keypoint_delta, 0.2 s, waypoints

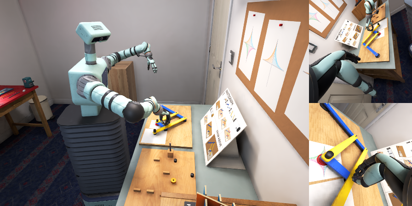R 41 667 980, 6 100 -6, 84 -1 54, 9, tips 13 27 104, 18 49 105, 3 49 105. L -45 461 1476, 0 100 0, -57 0 82, 81, tips 13 10 103, 18 -89 104, 3 -90 105. Base. Camera 734, -2 46 89, 100 5 0

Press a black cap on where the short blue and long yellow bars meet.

R500500500508501505492501495t501505498i500497499m500498499 L500500500 B500500500
